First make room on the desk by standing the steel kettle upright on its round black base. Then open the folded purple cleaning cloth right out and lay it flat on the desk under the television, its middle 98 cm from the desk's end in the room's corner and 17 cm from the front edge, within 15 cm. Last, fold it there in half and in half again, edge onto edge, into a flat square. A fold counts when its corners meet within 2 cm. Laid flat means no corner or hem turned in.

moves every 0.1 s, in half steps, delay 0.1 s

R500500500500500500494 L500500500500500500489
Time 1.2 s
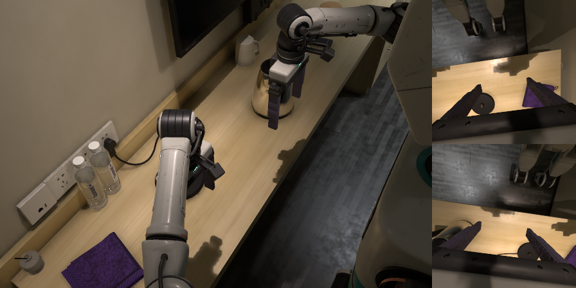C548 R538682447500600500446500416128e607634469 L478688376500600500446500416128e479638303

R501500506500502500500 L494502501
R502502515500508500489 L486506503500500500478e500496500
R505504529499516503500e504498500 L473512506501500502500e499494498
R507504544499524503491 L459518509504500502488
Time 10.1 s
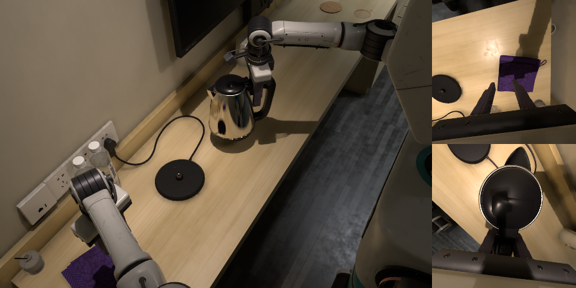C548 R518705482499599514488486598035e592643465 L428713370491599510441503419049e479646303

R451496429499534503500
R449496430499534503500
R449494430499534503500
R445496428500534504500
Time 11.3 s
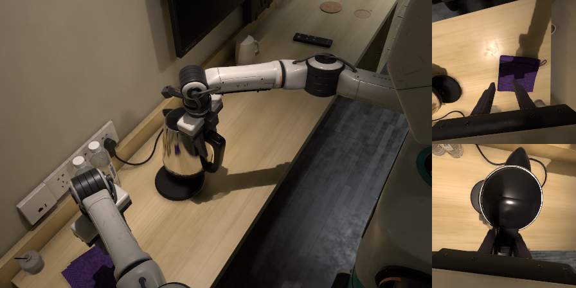C548 R483707433507599511563488577035e552643429 L428713370491599510441503419049e479646303

R466512464501512506500
R477516476503508505500
R486518487
R493516495501500502500
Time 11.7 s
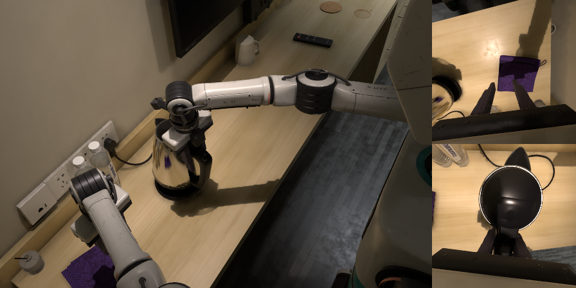C548 R476711426505599510570489571035e548644420 L428713370491599510441503419049e479646303

R496516500
R498514501
R498510501503502501500
R498506501
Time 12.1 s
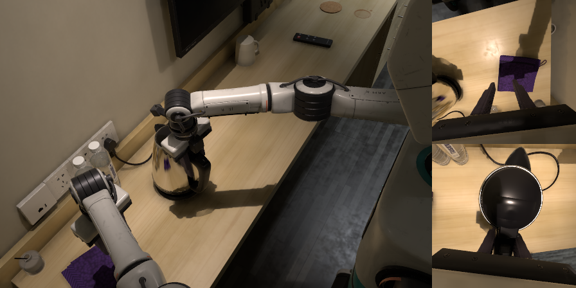C548 R476715426506599510570489571035e547645417 L428713370491599510441503419049e479646303

R496504500
hold
hold
R500498500
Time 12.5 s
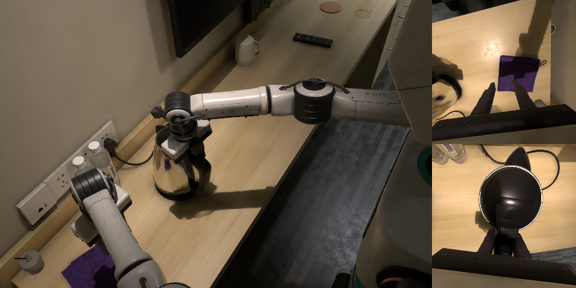C548 R476715425506599511570488570035e547645417 L428713370491599510441503419049e479646303

hold
R498496501
hold
hold
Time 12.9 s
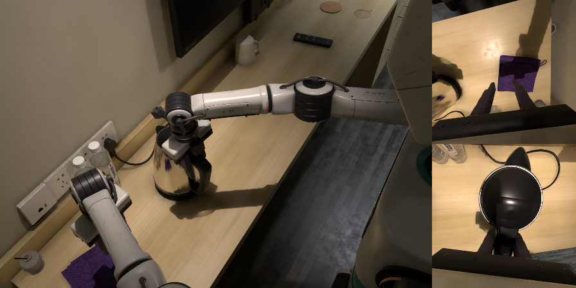C548 R476716425506599510570488570035e548646418 L428713370491599510441503419049e479646303

R498496501501500502532
R498500501500500500500
hold
hold
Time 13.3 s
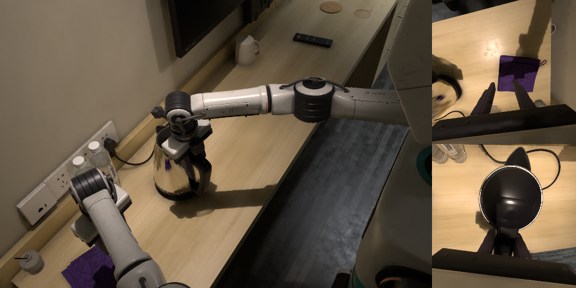C548 R476716426507599510570488570043e547645417 L428713370491599510441503419049e479646303

hold
hold
hold
R499492498
